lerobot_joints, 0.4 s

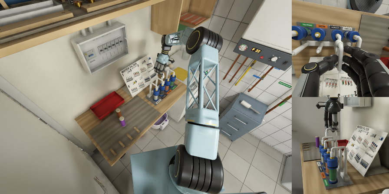R joints 23 60 25 65 -16 67 -128, 872 -112 289, -12 14 -98, -60 78 19, 8, tips 0 -17 175, 30 15 178, 0 14 178, -30 14 178. Torso joints 780. Camera 14 188 1045, 61 -12 -78, -19 -98 0
{"j1.pos": 22.9, "j2.pos": 60.0, "j3.pos": 25.2, "j4.pos": 64.8, "j5.pos": -15.6, "j6.pos": 66.7, "j7.pos": -128.2, "grip.pos": 5, "thumb_x.pos": 0.0, "thumb_y.pos": -17.1, "thumb_z.pos": 175.4, "index_x.pos": 30.3, "index_y.pos": 15.1, "index_z.pos": 178.1, "middle_x.pos": 0.0, "middle_y.pos": 14.5, "middle_z.pos": 178.1, "ring_x.pos": -30.3, "ring_y.pos": 13.6, "ring_z.pos": 178.4, "t1.pos": 780.2}

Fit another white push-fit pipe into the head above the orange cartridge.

{"j1.pos": 23.7, "j2.pos": 69.1, "j3.pos": 24.3, "j4.pos": 49.0, "j5.pos": -16.4, "j6.pos": 73.5, "j7.pos": -133.7, "grip.pos": 0, "thumb_x.pos": 0.0, "thumb_y.pos": -10.1, "thumb_z.pos": 172.3, "index_x.pos": 30.3, "index_y.pos": 11.8, "index_z.pos": 176.9, "middle_x.pos": 0.0, "middle_y.pos": 10.6, "middle_z.pos": 176.9, "ring_x.pos": -30.3, "ring_y.pos": 9.5, "ring_z.pos": 176.6, "t1.pos": 780.3}
